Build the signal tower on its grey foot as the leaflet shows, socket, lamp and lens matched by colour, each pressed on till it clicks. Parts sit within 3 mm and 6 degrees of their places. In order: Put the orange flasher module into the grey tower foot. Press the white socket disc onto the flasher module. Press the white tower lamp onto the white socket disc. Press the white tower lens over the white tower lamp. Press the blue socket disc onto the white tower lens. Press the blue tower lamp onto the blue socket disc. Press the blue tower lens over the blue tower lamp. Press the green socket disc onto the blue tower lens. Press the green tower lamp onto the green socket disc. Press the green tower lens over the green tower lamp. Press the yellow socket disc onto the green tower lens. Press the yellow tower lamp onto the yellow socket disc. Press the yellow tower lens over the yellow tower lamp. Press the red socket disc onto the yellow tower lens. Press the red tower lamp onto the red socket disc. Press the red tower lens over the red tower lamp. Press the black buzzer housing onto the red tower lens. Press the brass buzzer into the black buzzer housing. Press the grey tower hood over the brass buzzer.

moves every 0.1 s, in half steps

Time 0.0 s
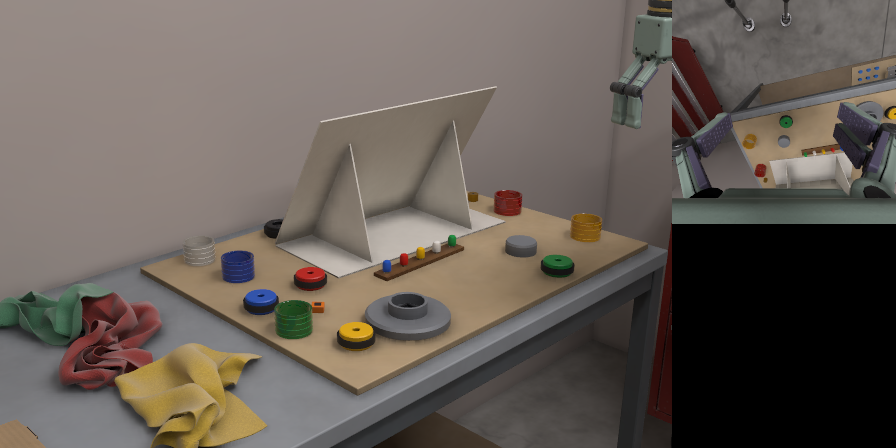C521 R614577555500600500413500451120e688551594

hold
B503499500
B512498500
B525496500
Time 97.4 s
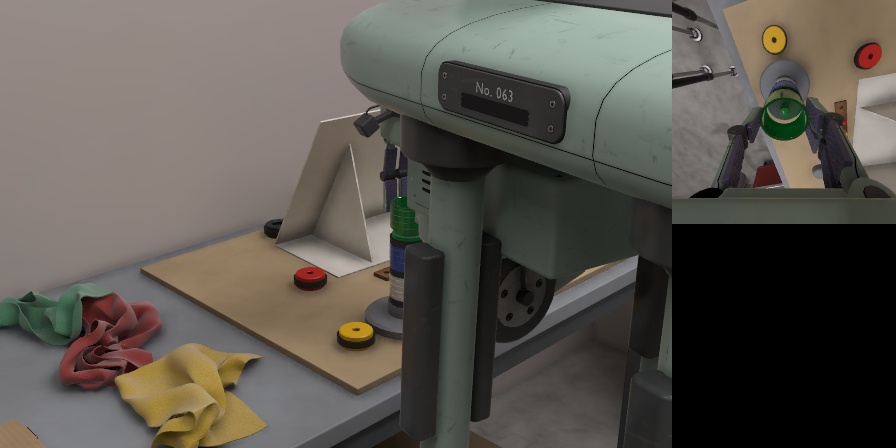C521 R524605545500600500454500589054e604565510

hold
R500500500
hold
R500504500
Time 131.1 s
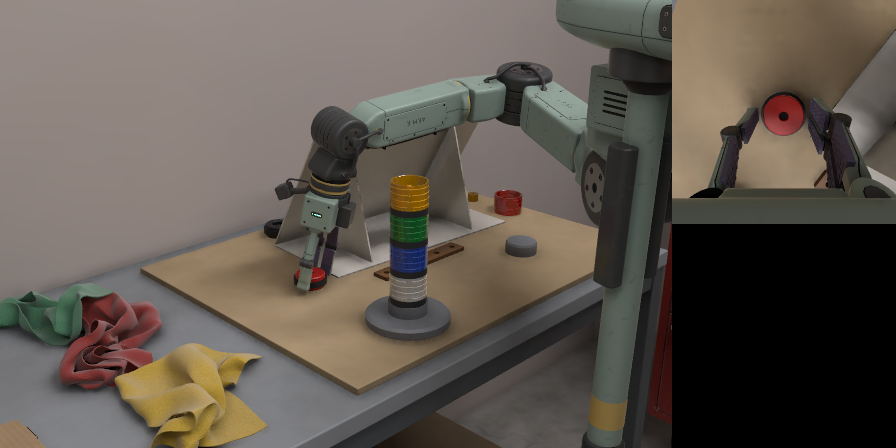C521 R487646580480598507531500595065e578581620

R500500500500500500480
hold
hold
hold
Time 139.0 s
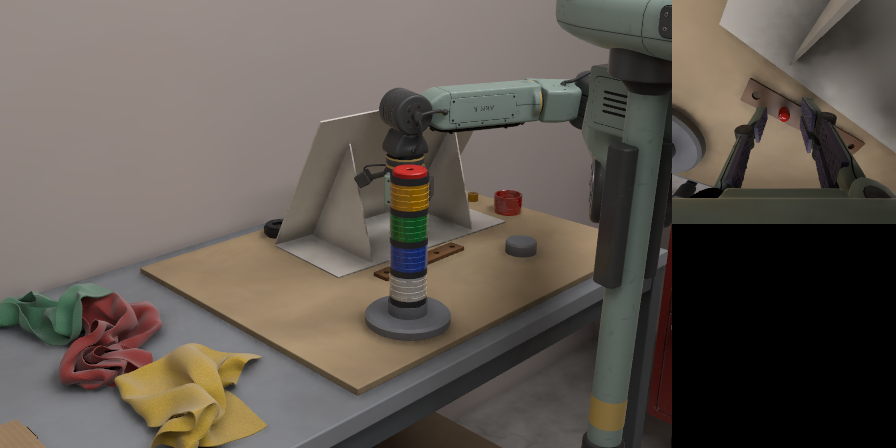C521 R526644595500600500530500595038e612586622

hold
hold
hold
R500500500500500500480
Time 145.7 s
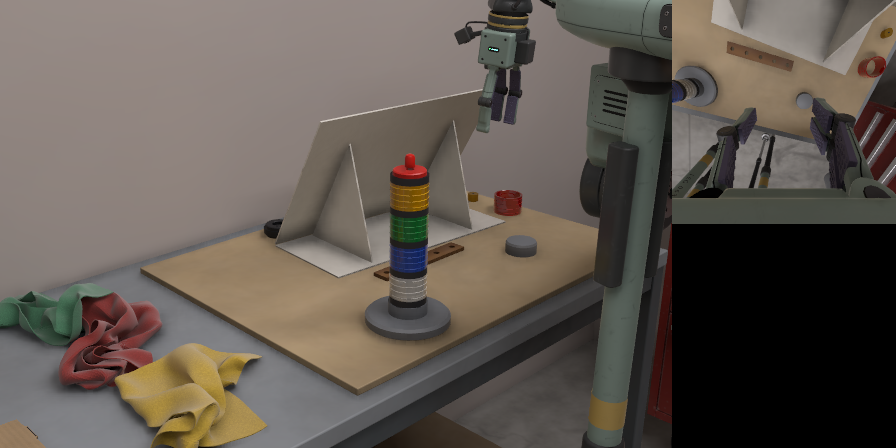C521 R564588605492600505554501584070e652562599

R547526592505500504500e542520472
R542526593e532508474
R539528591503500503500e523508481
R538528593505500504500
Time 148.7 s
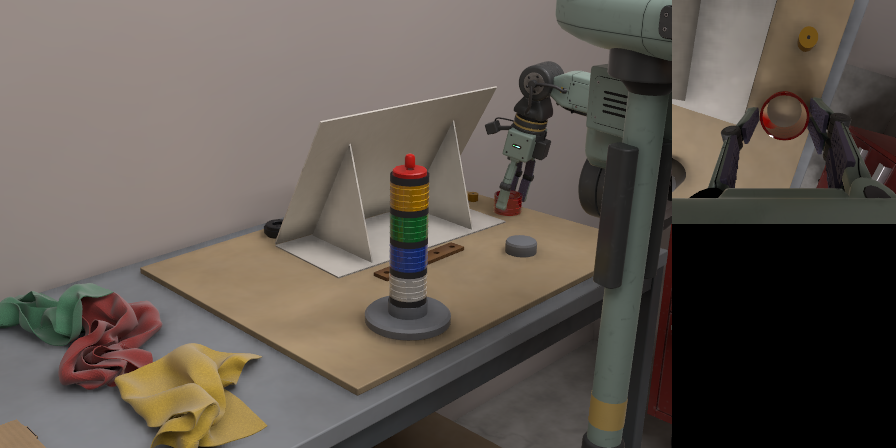C521 R585644667482598511554500584062e661596599

hold
hold
hold
hold
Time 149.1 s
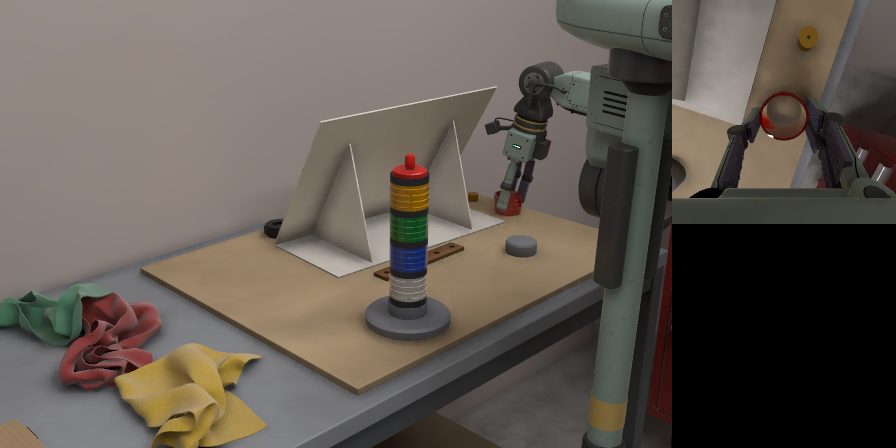C521 R585644667482598511554500584054e661596599

hold
hold
R500488500
R500468500
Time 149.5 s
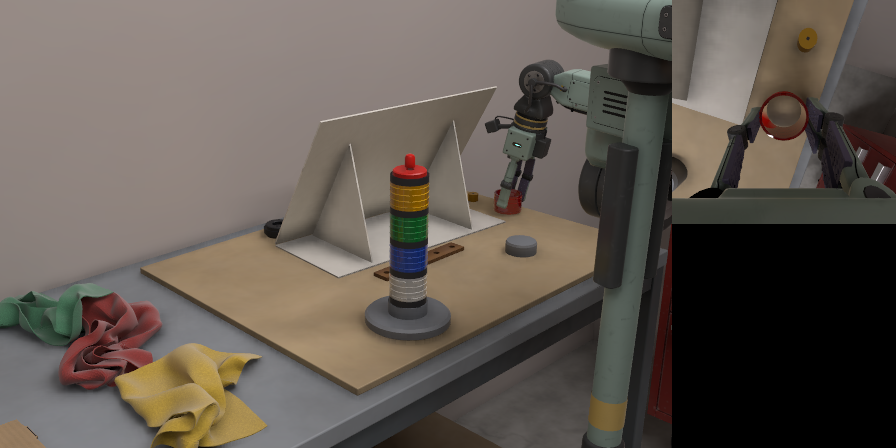C521 R585643667482598511554500584054e661595599

R500440500
R503416497
R505398493
R507394488e494452500
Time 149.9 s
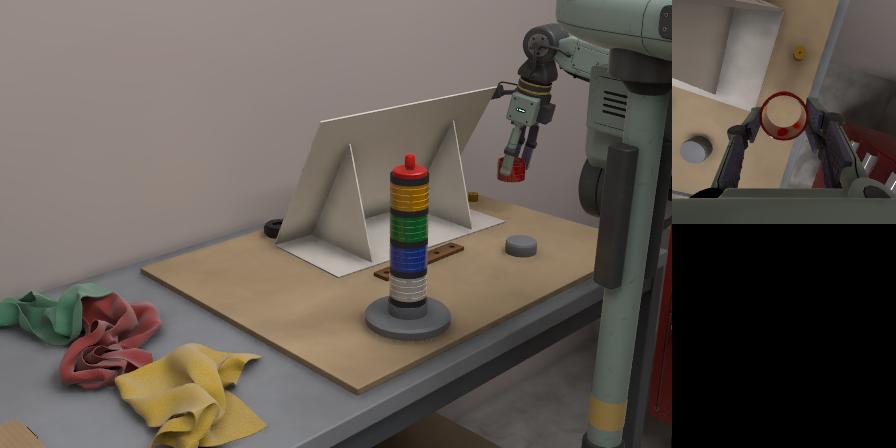C521 R586623666482598512554500584054e661586599

R506394481
R506396470
R506402459
R502406447
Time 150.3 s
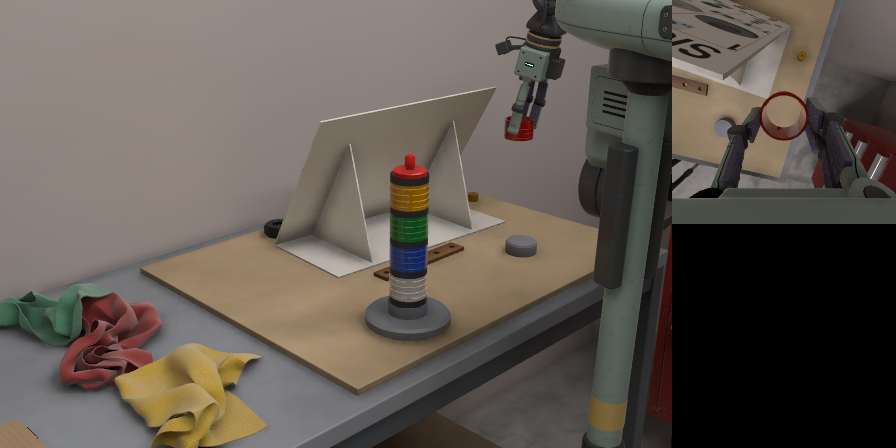C521 R587600658482598512554500584054e661576597

R496416436
R487428426
R478436416
R471446411
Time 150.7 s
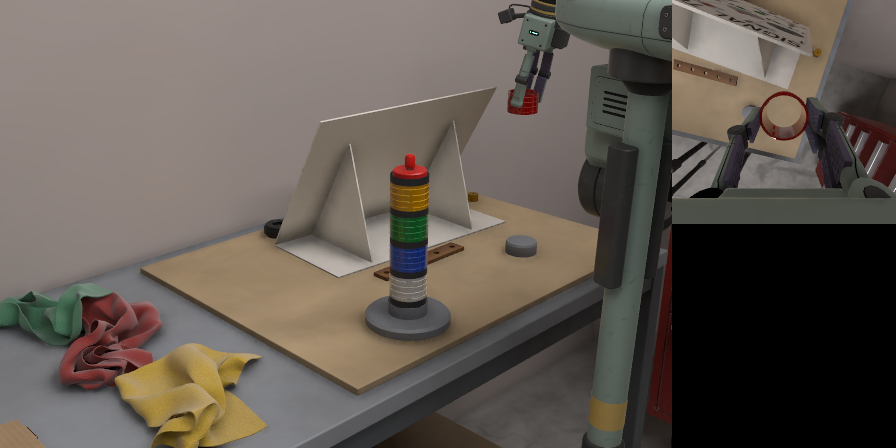C521 R584585642482598512554499584054e662566591

R467452407
R462460407
R458466407
R453472408
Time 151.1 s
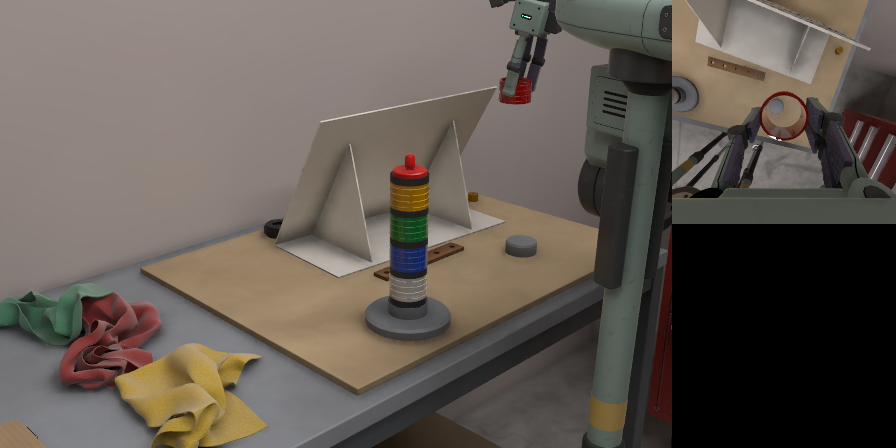C521 R575576621483598512554499584054e662558587

R451476407e483470500
R447478407e474480515
R446480409e463484528
R444482408e452488539
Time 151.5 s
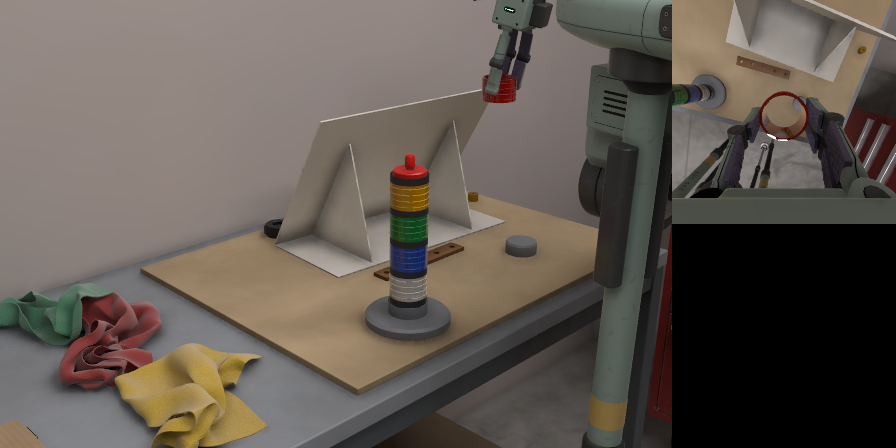C521 R566572603483598512554499584054e657553589

R440482409e447474530
R437484410e446458515
R439488411e435464523
R439490411e427466525
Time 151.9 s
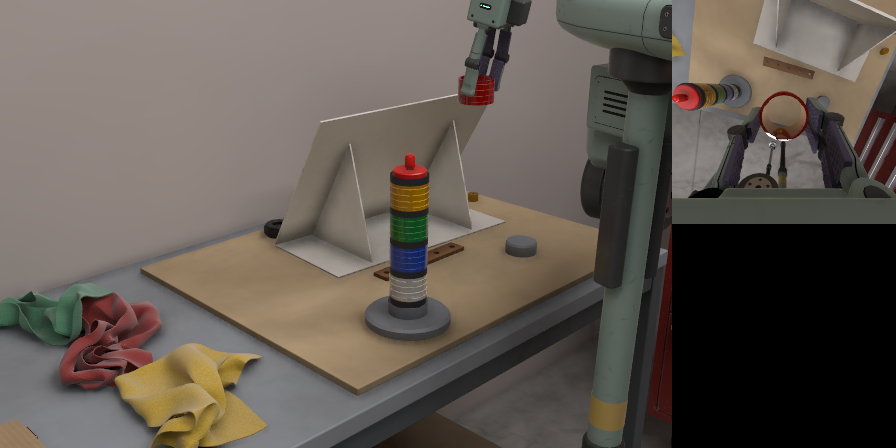C521 R552568581483598512554499584054e644545594

R435492411e413468529
R433494410e397476536
R432498412e381484538
R433504415e366494538
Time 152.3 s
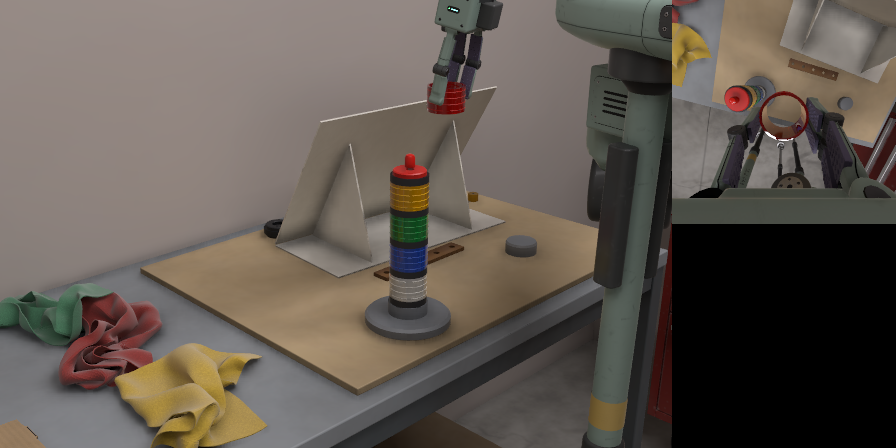C521 R539566564483598512554499584054e622539600

R434512417e358504531
R435524422e363508518
R448538438e386520514
R468556461e417536523
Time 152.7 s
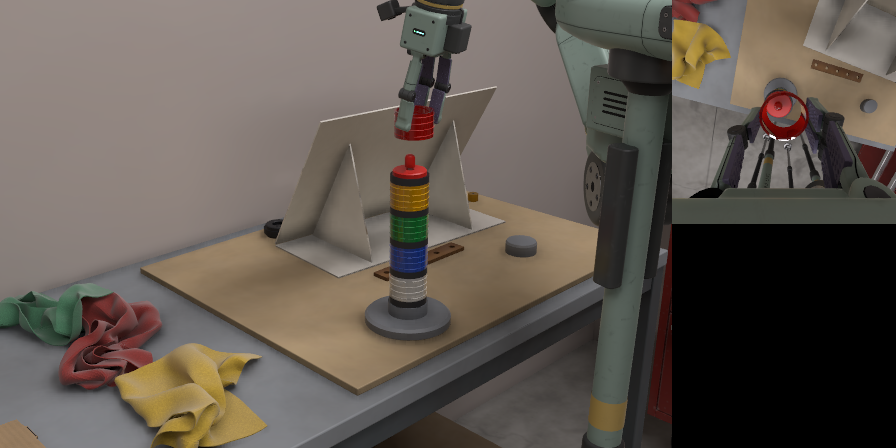C521 R525573546483598512554499584054e593540605

R486558486e461534521
R495548496e490522515
R500530500e501512507
Re503506503
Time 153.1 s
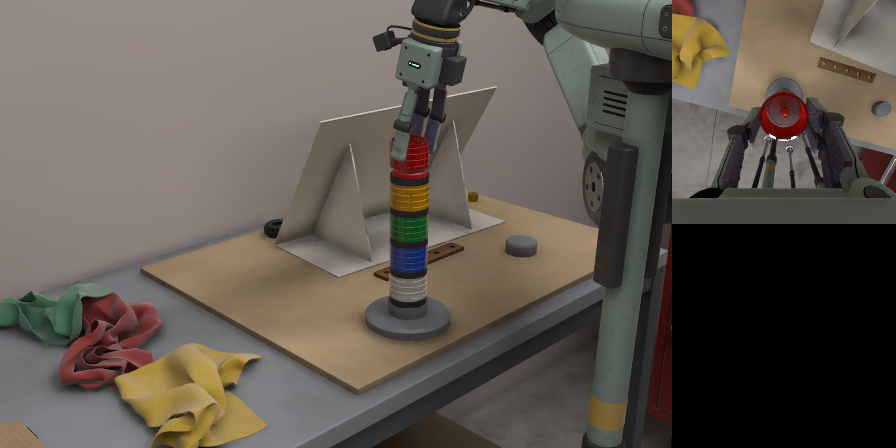C521 R525582545483598511554500584054e588545608

hold
hold
hold
R500508500
R501516498
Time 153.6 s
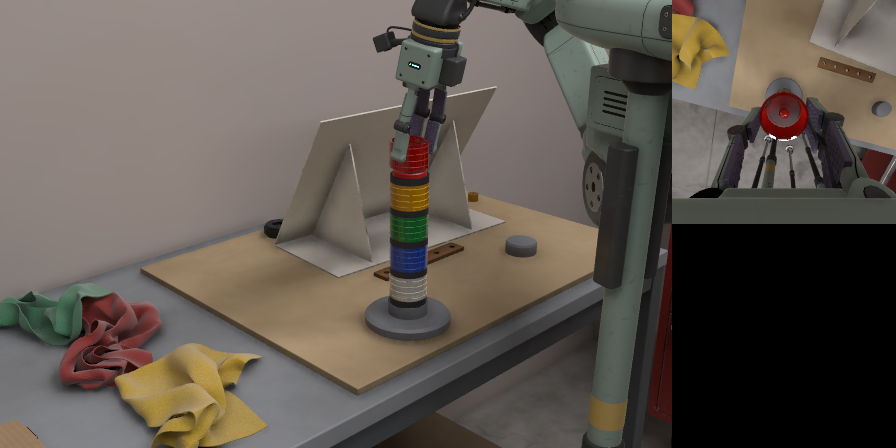C521 R525583545483598511554500584054e588546608

R500518500
R500516500
R500514500e493514508
R500516500e483522510
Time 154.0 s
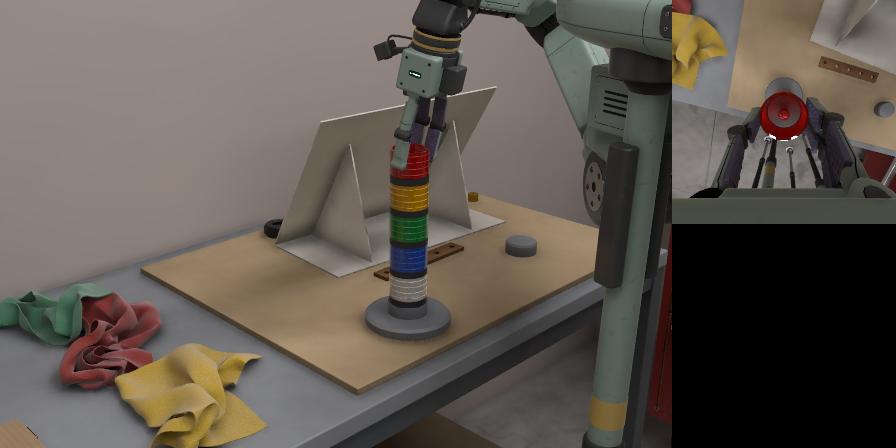C521 R525585545482598511554500584054e587547609

R500518500e480524511
Re483522510
R500506500
R499498502
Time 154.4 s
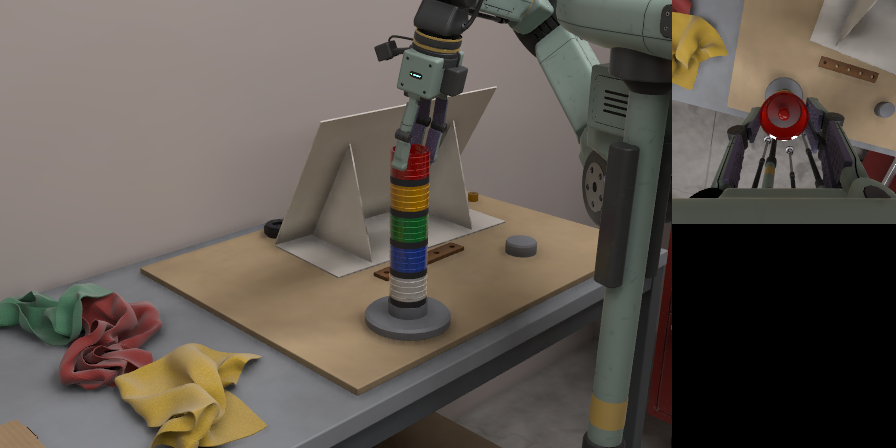C521 R525585545482598512554500584054e584550610

R499496502
R500496500
hold
hold
R500500500
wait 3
